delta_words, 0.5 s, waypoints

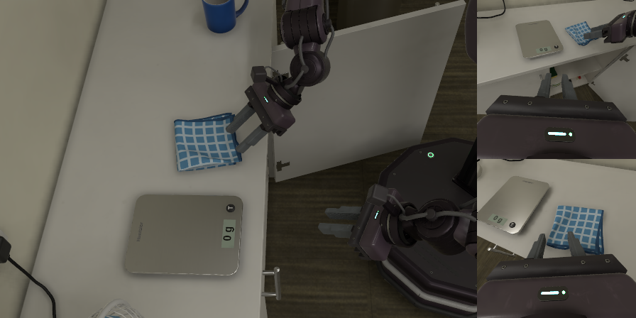R -80 943 669, -72 62 -31, -39 0 92, 44. L 86 881 439, -73 58 37, 45 0 89, 21. Camera 1734, -7 84 55, 100 8 0

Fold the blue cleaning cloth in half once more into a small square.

R left 56 down 19 near 32 tipaway 5 cw 12 tipleft 2 close 3 L right 0
